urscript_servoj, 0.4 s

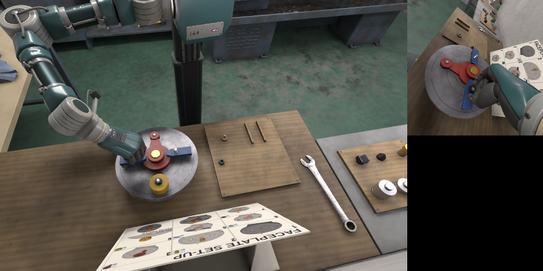R joints 76 85 -87 106 118 -58 -61, 430 -313 110, 0 -1 -100, 34 94 -1, 14, tips 15 26 124, 16 67 125, 6 44 73, -10 41 65, -22 40 58. Torso joints 751. Base. Camera 840 -230 734, -55 19 -82, 30 95 2
servoj([1.3248, 1.4871, -1.5250, 1.8414, 2.0557, -1.0122, -1.0733])
rq_move(218)
set_thumb([0.015, 0.026, 0.124])
set_index([0.016, 0.067, 0.125])
set_middle([0.006, 0.044, 0.073])
set_ring([-0.010, 0.041, 0.065])
set_little([-0.022, 0.040, 0.058])
set_torso([0.751])
set_base([0.000, 0.000, 0.0000])

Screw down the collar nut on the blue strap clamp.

servoj([1.4472, 1.2234, -1.6213, 1.5736, 2.1523, -1.5548, -1.8300])
rq_move(217)
set_thumb([0.015, 0.027, 0.124])
set_index([0.015, 0.066, 0.125])
set_middle([0.006, 0.044, 0.074])
set_ring([-0.010, 0.040, 0.066])
set_little([-0.021, 0.039, 0.060])
set_base([0.000, 0.000, 0.0002])
